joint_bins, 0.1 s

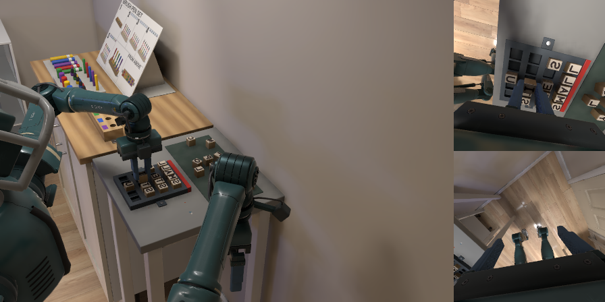R joints 100 18 -72 80 -83 113 -115, 478 -65 169, 0 0 -100, 0 -100 0, 110. L joints 74 94 -61 128 -81 99 -34, 301 384 52, 0 0 -100, 93 36 0, 23. Torso joints 301. Base. Camera 359 -667 837, 14 82 -56, 99 -14 3

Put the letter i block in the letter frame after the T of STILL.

128 128 128 128 128 128 128 255 126 129 126 129 126 124 128 32 128 128 128 128
